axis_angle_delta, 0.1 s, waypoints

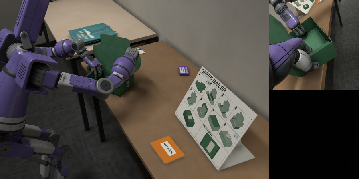R 558 -209 816, 8 -25 -96, -34 90 -27, 4, tips 14 38 124, 18 57 125, 4 58 124, -14 57 121. L 471 23 819, 0 0 -100, -34 94 -1, 13, tips 19 -40 123, 23 -69 129, 3 -68 128, -14 -67 123. Base. Camera -275 -1450 1818, 48 67 -57, 78 -62 -7

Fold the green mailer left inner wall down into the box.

right position: 0.0 -0.2 -0.2; rotation: -0.86 0.27 0.43 0.6; gripper: 0.0; thumb: 0.6 3.8 -2.1; index: 0.2 -2.0 -0.8; middle: 0.1 -0.7 -0.2; ring: 0.1 -0.6 -0.2
left position: 0.1 0.0 0.1; rotation: -0.07 0.44 0.90 0.6; gripper: 0.1; thumb: 0.0 -2.6 -1.3; index: -0.4 3.6 -1.3; middle: 0.2 1.7 -0.7; ring: 0.2 0.9 -0.3
base: 0.0 0.0 0.0
